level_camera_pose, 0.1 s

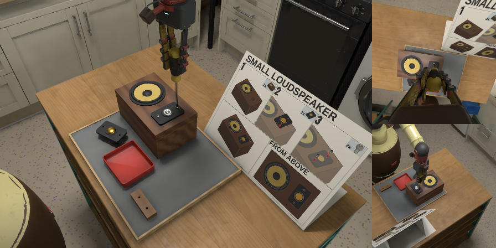R -26 507 678, 0 100 0, 75 0 -66, 30. Camera 803, 0 74 67, 100 0 0
R493627420500600500575500434030

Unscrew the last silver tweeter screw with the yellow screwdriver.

R493627420500600500598500483021
